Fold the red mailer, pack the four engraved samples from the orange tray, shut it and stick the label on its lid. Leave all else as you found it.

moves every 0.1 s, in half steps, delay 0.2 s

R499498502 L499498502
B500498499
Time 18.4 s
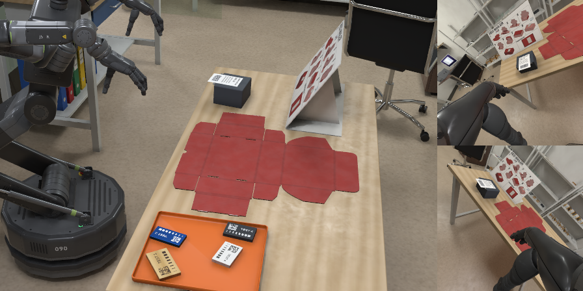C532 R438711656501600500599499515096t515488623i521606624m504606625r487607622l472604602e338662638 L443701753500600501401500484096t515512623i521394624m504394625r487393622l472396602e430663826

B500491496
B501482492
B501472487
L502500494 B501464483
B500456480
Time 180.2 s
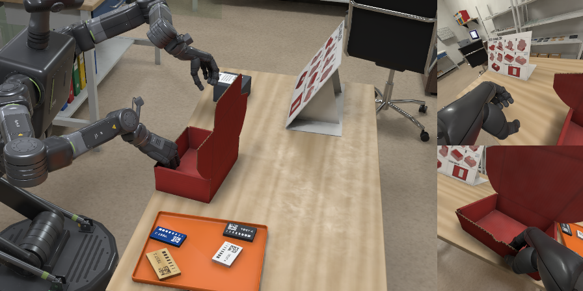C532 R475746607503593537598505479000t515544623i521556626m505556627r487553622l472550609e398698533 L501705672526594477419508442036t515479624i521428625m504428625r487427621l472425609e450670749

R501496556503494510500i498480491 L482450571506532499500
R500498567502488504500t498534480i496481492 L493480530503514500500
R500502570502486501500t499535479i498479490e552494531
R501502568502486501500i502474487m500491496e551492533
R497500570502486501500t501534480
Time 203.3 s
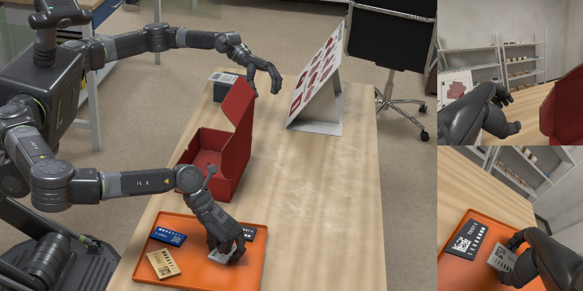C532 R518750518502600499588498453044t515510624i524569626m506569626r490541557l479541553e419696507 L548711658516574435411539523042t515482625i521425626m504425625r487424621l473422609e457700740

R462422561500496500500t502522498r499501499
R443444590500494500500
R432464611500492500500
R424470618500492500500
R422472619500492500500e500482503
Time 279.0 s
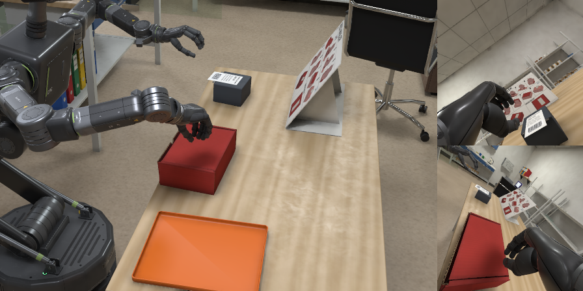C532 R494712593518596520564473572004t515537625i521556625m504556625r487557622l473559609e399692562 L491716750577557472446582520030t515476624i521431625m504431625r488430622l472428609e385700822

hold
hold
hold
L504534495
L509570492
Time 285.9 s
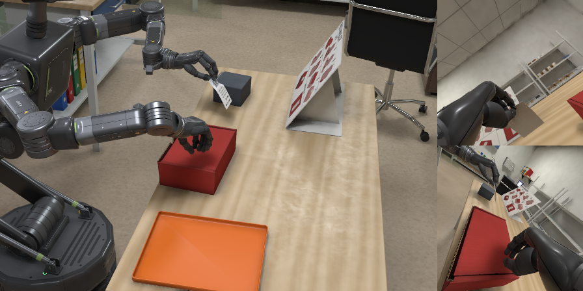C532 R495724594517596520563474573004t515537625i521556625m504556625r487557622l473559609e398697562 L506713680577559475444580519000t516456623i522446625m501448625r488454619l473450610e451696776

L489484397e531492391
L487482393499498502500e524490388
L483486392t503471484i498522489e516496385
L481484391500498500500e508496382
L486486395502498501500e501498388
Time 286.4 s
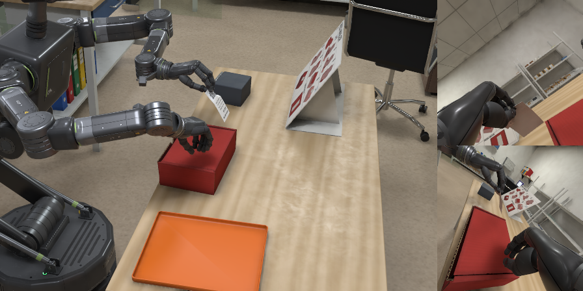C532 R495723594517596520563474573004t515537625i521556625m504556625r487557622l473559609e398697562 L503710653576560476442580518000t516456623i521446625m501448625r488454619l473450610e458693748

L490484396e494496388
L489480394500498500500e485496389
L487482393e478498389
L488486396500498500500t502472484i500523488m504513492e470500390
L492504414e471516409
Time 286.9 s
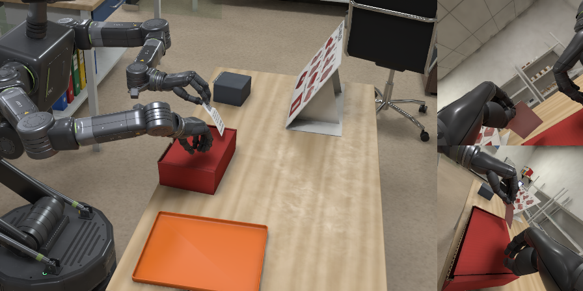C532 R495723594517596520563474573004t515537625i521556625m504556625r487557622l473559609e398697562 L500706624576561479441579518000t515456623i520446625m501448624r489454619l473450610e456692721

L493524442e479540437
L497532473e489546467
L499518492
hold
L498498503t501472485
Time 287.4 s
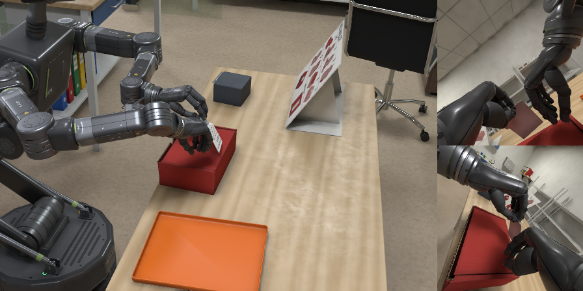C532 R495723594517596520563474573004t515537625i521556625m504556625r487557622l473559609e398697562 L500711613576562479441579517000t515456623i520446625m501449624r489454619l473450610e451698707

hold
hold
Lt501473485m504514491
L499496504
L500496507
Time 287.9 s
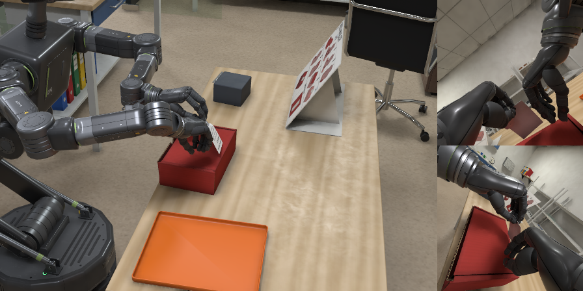C532 R495723594517596520563474573004t515537625i521556625m504556625r487557622l473559609e398697562 L499711613576561479441579517000t515456623i520446625m502449624r489454619l473450610e451698707

hold
hold
hold
L491508506499506502500t499473486
L483518510499512502500
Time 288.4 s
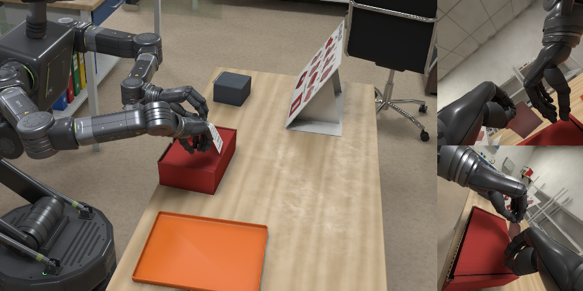C532 R495723594517596520563474573004t515537625i521556625m504556625r487557622l473559609e398697562 L500711613576561479441579517000t516456623i520446625m503448624r488454619l473450610e451698708

L479524514500512500500
L478524513500510500500
L474524511500506500500e505528514
R502498504 L472524511e501540508
R520502513 L473528510
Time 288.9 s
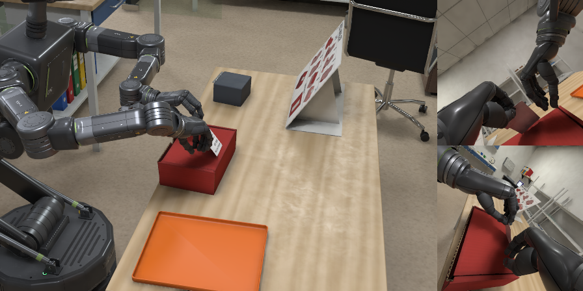C532 R495723594517596520563474573004t515537625i521556625m504556625r487557622l473559609e398697562 L495716615574562473442579522000t515456623i520446625m503448624r488454619l473450610e454702713

R538506526 L476528509
R544512538496500502500 L477532510
R539514544494500505500 L476532509e497534500
R529514549492502507500 L478532506e494546501
R519514552490502507500 L482528504e493542500
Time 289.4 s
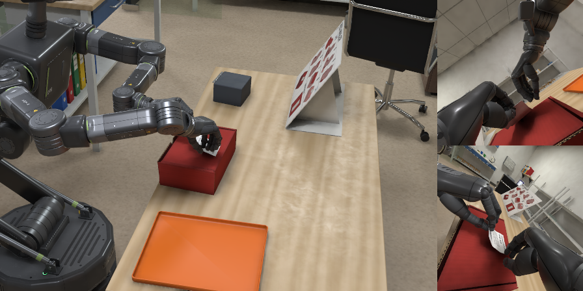C532 R503726600515597518564476573004t515537625i521556625m504556625r487557622l473559609e407697568 L489724617574562473442579522000t515456623i520446625m503448624r488454619l473450610e453710714

R513516550488500509500 L489518504
R508518543488500509500
R503522530491500506500 Lt499473486i499523487
R501522518492500504500
R498516509 L499498502
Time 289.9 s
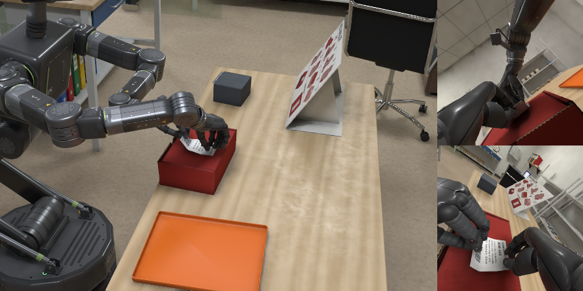C532 R506732610508599509565487575004t515537625i521556625m504556625r487557622l473559609e413695574 L487729618574562473442579522000t515456623i521447625m503448624r488454619l473450610e453716714

hold
hold
Rt501500500
hold
Lt499485494i499511495m501507496
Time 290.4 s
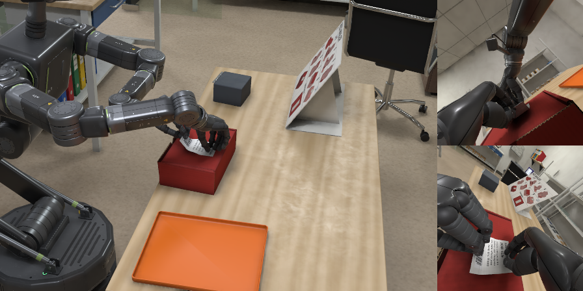C532 R506732611508599508565489575004t514537624i521556625m504556625r487557622l473559609e414695575 L487729617574562473442579522000t515457623i521447625m503448624r488454619l473450610e453716714

Lt500499500i500501500m500501500
Lt500501500i500499500m500499500r500499500l500499500
Lt500502500i500498500m500498500r500498500l500498500
Rt502500500 Lt500502499i500498499m500498499r500497500l500497500
Lt500503500i500498500m500497500r500496500l500496500
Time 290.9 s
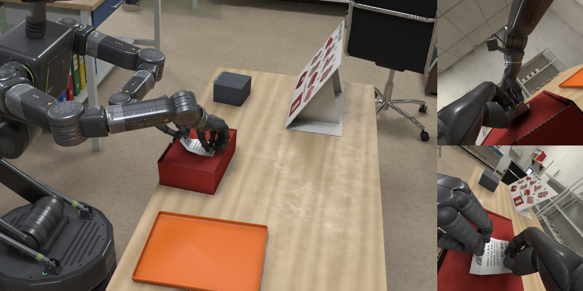C532 R506732611508599508565489575004t514537624i521556625m504556625r487557622l473559609e414695575 L487729617574562473442579522000t515459624i521445625m503446625r488453619l473448609e453716714

Lt500508500i500495500m500494500r500489501l500492500
Lt500509501m500494501l499490500
Lt500509501r499490502
Lt499507501i500498501m501498501l500495500
Lt499505501
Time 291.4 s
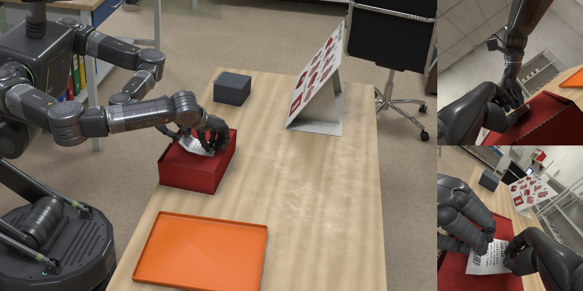C532 R506732611508599508565489575004t515537624i521556625m504556625r487557622l473559609e414695575 L487729617574562473442579522013t516467624i521440625m503440625r488441621l472438609e453716714

hold
Lt499501500r500499500
Lt499499500
L492494504502496507500t499498500
L478490506506488519500t499498500
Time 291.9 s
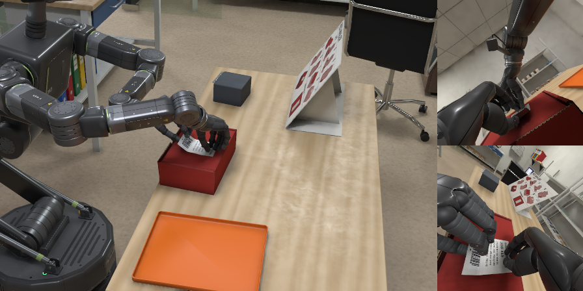C532 R506732611508599508565489575004t515537624i521556625m504556625r487557622l473559609e414695575 L487729617574562473442579522018t516472625i521439626m504439625r487438621l473436609e453716714

L471482516508488533500t498498500
L471470526507496540500t499498500e508462503
Rt499498501 L487460545505504541500e521436538
Rt499497501 L507454560503508537500e527440565
Rt498496501 L524456578502508531500t501499500e525464584
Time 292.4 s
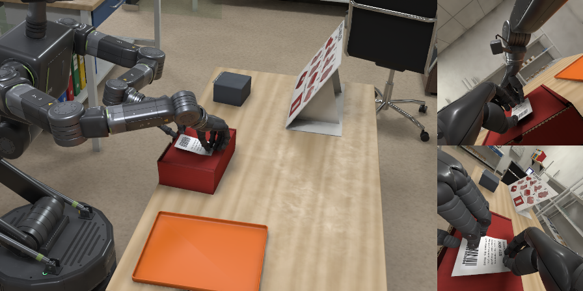C532 R506732611508599508565489575001t517540624i521556625m504556625r487557622l473559609e414695575 L481725622557580480424560523015t514468625i521439626m504439625r488438621l473436609e454709715

R499506502t498496501 L536460589501508518500e521484596
R492498501500496500500 L543464597501508508500e515490604
R476484502503490500500t498496501 L546464602500508503500e509492609
R461478506500486500500t498495502e482488484 L548466600500508503500e501492606
R452484511495488504500t499499501 L548470600502506504500e494494602
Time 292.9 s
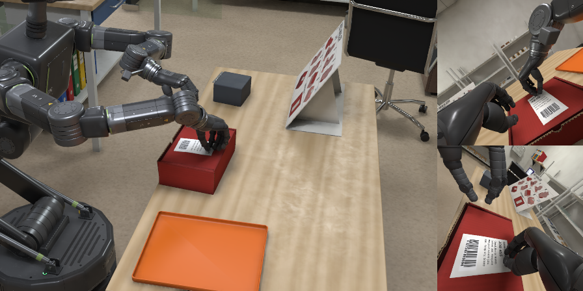C532 R504731611507599509562488577005t515536625i521556625m504556625r487557622l473559609e413695574 L491715646542587477417548529014t515468625i521439626m504439625r488438621l473436609e459704739

R456500515490492507500t500501500 L550472600501506506500e489496599
R477518510491498508500t501503499 L555476601501506506500e484498595
R492522507494500505500 L559474601499506504500e479496592
R500514503 L558470600500506503500e474492585
R492498501502500497500 L542474581500506503500
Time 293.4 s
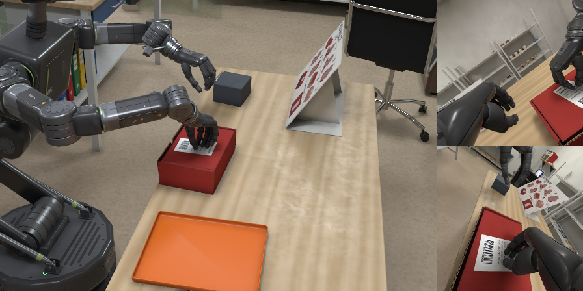C532 R497733613503600504559496580004t515537625i521556625m504556625r487557622l473559609e410693571 L503709668538589475417545534014t515468625i521439626m504439625r488438621l473436609e455702763

R482486501512504491500 L522486544
R466482505512504491500
R451486509503500500500 L497498498
R454502515494496505500
R472516514491496508500
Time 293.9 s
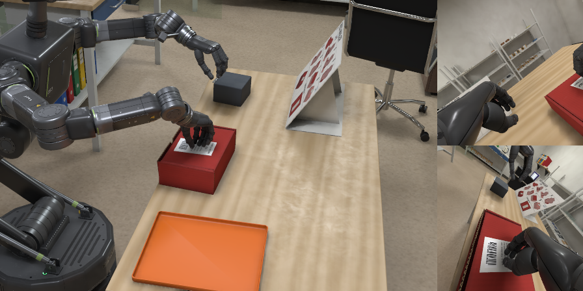C532 R492731614506600508560490579004t515537625i521556625m504556625r487557622l473559609e404694566 L509706678536590475418543536014t515468625i521439626m504439625r488438621l473436609e452701772

R490520507494498505500
R498512503
hold
hold
hold
Rt500499500
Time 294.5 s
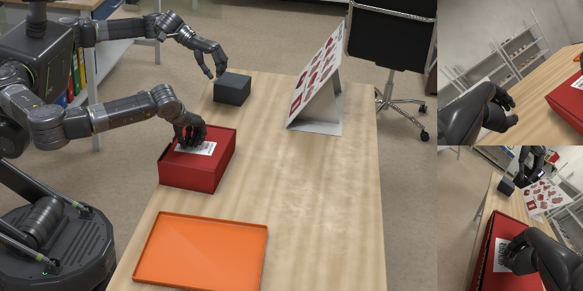C532 R488733615503600503559496581003t515538624i521556625m504556625r487557622l473559609e403694566 L508706678536590475418543536014t515468625i521439626m504439625r488438621l473436609e453701771

L498500499
hold
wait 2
R500476500t499495500i500503500m500503500r500503500l500503500
R498448496500502500500t499488500i500509500m500509500r500509500l500507500
R492426474502514497500t500484500i500514500m500514500r501509499l500514500e480468490 L499496502
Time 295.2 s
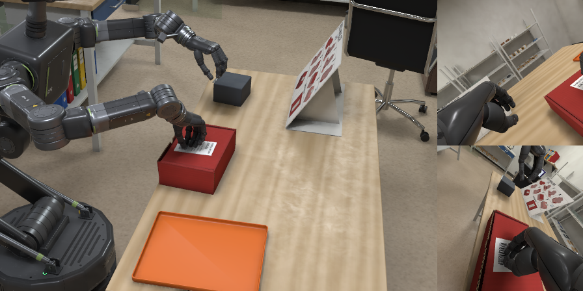C532 R488732615502600503559496581005t515537624i521557625m504557625r487557622l473559609e404693566 L508706678536590475417543536014t515468625i521439626m504439625r488438621l473436609e453701771

R483428450505524494500t500485500i500515500m500514500r500512500l500512500e456470475
R473436425506534489500t501491500m500510500r500511500l500510500
R469446417507540488500l500506500
R468448412508542489500
R470448410508542489500
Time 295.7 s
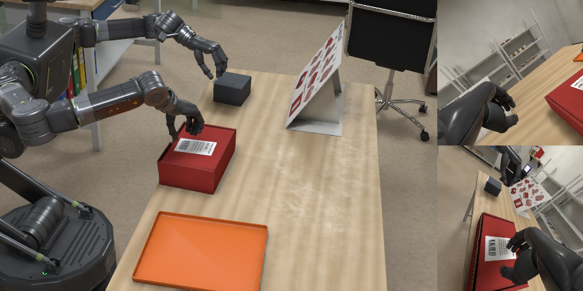C532 R485717602510599506574489566039t515519624i521574625m504574625r488574622l472575610e392688559 L508706678536590475418544536014t515468625i521439626m504439625r488438621l473436609e453701771

R470446410508542489500
R466448412508542489500e431494476
R467448413507542488500
R471452421506540489500
R483468450505526494500
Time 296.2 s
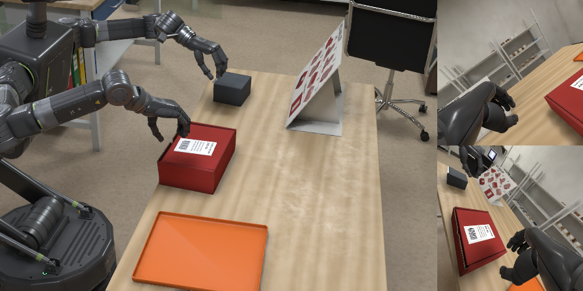C532 R477703578523597507592476531040t515519624i521574625m504574625r488575622l472577610e374688553 L509706678536590475418543536014t515468625i521439626m504439625r488438621l473436609e453702771

R492486481
hold
hold
hold
hold
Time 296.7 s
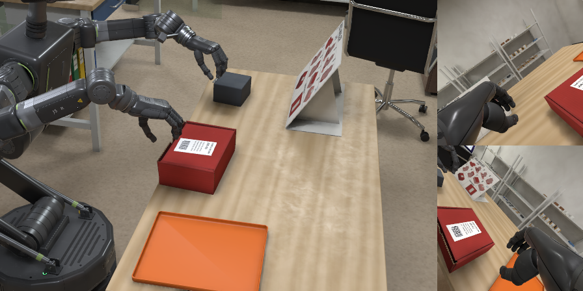C532 R476700573526596507594474523040t515519624i521574625m504574625r488575622l472577610e370688552 L509706678536590475418543536014t515468625i521439626m504439625r488438621l473436609e453701771

R498496503
R498496506
R498494506
hold
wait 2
Rt500498500i500503500m500503500r500503500l500503500 Lt500502500i500498500m500498500r500498500l500498500
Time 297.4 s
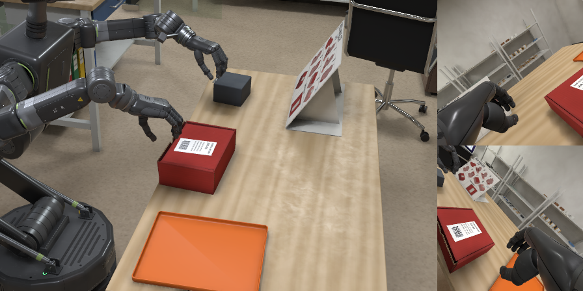C532 R475700573526596507594474523040t515519624i521574625m504574625r488575622l472577610e370688552 L509706678536590475418543536014t515468625i521439626m504439625r488438621l473436609e453701771

Rt500492500i500508500m500509500r500508500l500509500 Lt500507500i500493500m500492500r500493500l500493500
Rt500487500i500514500m500514500r500514500l500514499 Lt500513500i500487500m500487500r500489500l500490500
Rt500483500i500517500m500517500r500517500l500515497 Lt500517500i500483500m500485500r500486500l500487500
Rt500482500i500515500m500517500r500518500l500514495 Lt500518500i500482500m500483500r500484500l500483500
Rt500482499i500517499m500517500r500517500l500512495 Lt500518500i500482500m500482500r500482500l500484499
Rt500486499i500513499m500513500r500510500l500510495 Lt500518500i500482500m500481500r500482500l500485497
Rr500507500 Lt500519499i500482499m500481499r500482500l500486495
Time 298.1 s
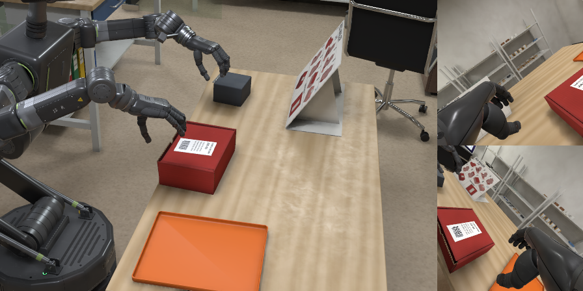C532 R475700573526596507594474523082t515498624i521595625m504596626r487597622l472597606e370688552 L509706678536590475418543536054t515487625i521418626m504419626r487420622l472417610e453701771

Lt500517498m500483500r500485500l500487495
Li500492499r500491500
Li500495499m500495500r500493500l500494497
hold
hold
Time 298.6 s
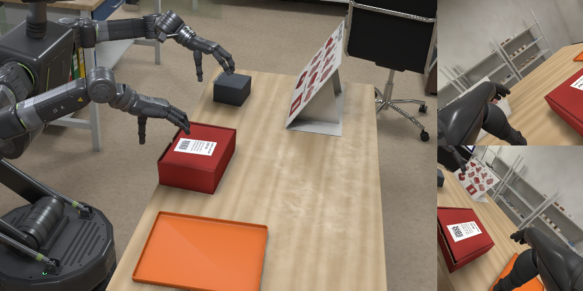C532 R475700573526596507594474523096t515488623i521605625m504606626r487607622l472604602e370688552 L509706678536590475418543536096t515512623i521396625m504394626r487396622l472398604e453701771

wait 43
L498496503
hold
hold
L498498503
hold
hold
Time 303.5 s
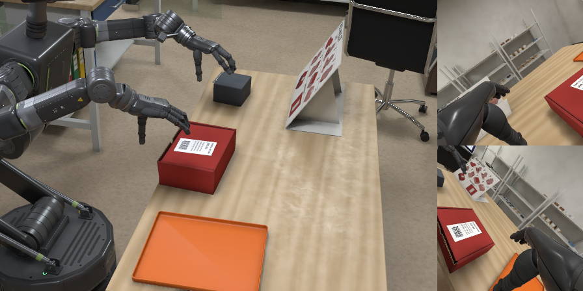C532 R475700573526596507594474523096t515488623i521605625m504606626r487607622l472604602e370688552 L508706678536590475418543536096t515512623i521394624m504394625r487393622l472396602e453701771

hold
hold
hold
hold
hold
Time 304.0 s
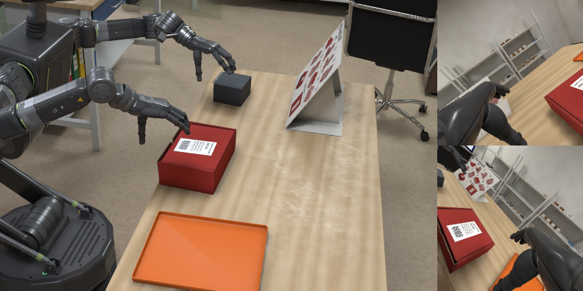C532 R475700573526596507594474523096t515488623i521605625m504606626r487607622l472604602e370688552 L508706678536590475418543536096t515512623i521394624m504394625r487393622l472396602e453701771

hold
hold
hold
hold
hold
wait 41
done
